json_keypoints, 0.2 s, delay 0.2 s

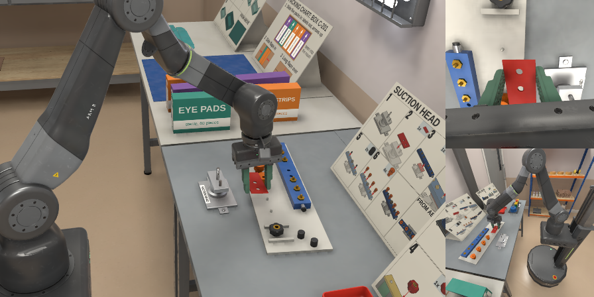R 584 116 79, 9 0 -100, -100 1 -9, 42. Base. Camera 226 -861 809, 22 83 -52, 97 -24 4
{"arm": {"points": [573.4, 116.8, 198.6, 614.7, 116.2, 81.7, 552.5, 116.6, 76.3]}, "base": [0.0, 0.0, 0.000]}

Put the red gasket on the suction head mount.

{"arm": {"points": [500.1, 165.1, 232.5, 547.7, 164.8, 119.3, 495.8, 165.0, 109.7]}, "base": [0.1, 0.0, 0.000]}
